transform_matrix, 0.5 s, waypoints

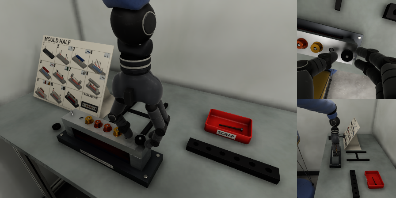R 581 -250 129, 0 0 -100, 18 -98 0, 38, tips 0 -31 177, 15 30 178, -15 29 178. Base. Camera 319 -420 435, 74 40 -54, 47 -88 -1
matrix: 0.984 0.180 -0.002 0.581 0.180 -0.984 -0.004 -0.250 -0.002 0.003 -1.000 0.129; gripper: 0.038; thumb: 0.000 -0.031 0.177; index: 0.015 0.030 0.178; middle: -0.015 0.029 0.178
base: 0.000 0.000 0.000

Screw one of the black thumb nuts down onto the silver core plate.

matrix: 0.761 0.649 -0.001 0.579 0.649 -0.761 -0.003 -0.251 -0.002 0.001 -1.000 0.125; gripper: 0.011; thumb: 0.000 -0.017 0.177; index: 0.015 0.016 0.178; middle: -0.015 0.015 0.178
